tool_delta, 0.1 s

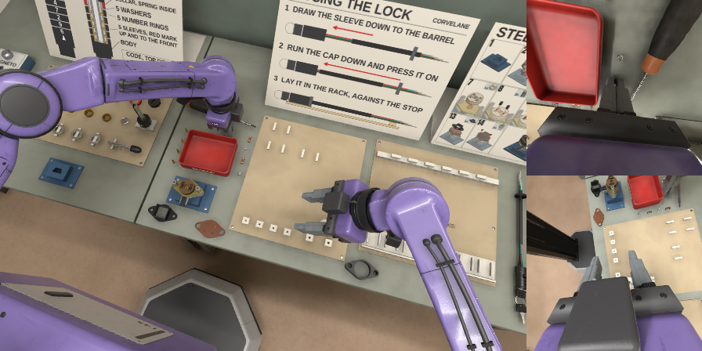R 81 610 162, -62 77 18, 27 0 96, 51. L -97 767 429, 0 100 0, 28 0 96, 5. Base. Camera 787, 0 93 36, 100 0 0

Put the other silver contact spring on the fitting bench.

R500500500 L500500500500500500508 B500500500
